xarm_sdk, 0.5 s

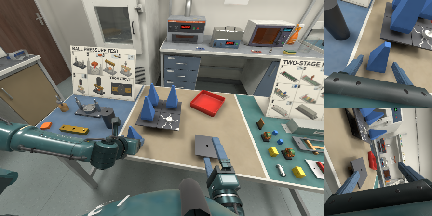R 363 -106 109, 98 17 -4, 4 0 100, 110. L 404 201 40, 71 1 -71, 1 -100 0, 82. Base. Camera 111 15 514, 73 14 -67, 18 -98 0
right.set_servo_cartesian([363.4, -106.4, 109.3, 92.2, -0.2, 100.0])
right.set_gripper_position(850)
left.set_servo_cartesian([404.0, 201.2, 39.9, -179.8, -45.0, 0.4])
left.set_gripper_position(634)
base.move(0.0, 0.0, 0.0)

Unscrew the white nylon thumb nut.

right.set_servo_cartesian([363.6, -106.2, 109.3, 92.2, -0.2, 100.0])
left.set_servo_cartesian([395.3, 197.2, 110.2, -180.1, -41.6, 1.0])
